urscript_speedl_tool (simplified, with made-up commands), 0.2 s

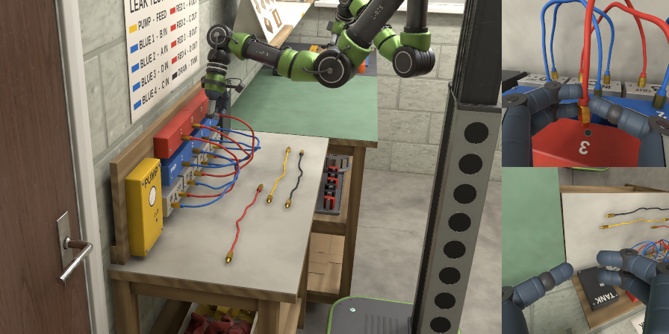R 293 469 2065, -30 90 -32, -3 -35 -94, 25, tips 0 -22 130, 12 20 131, -12 20 130. L -88 557 1651, 3 96 26, -30 26 -92, 6, tips 0 11 127, 12 -11 131, -12 -13 131. Base. Camera 1614, 1 40 92, 100 -2 0

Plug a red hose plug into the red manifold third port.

right: speedl(in_tool([0.000, 0.000, 0.000, 0.00, 0.00, 0.00]), a=5)
right: rq_move(205)
right: set_thumb([0.000, 0.000, 0.000])
right: set_index([0.000, 0.000, 0.000])
right: set_middle([0.000, 0.000, 0.000])
left: speedl(in_tool([-0.015, 0.017, 0.002, -0.04, -0.22, 0.07]), a=5)
left: rq_move(255)
left: set_thumb([0.000, 0.000, 0.000])
left: set_index([0.000, 0.000, 0.000])
left: set_middle([0.000, 0.000, 0.000])
set_base([0.000, 0.000, 0.00])
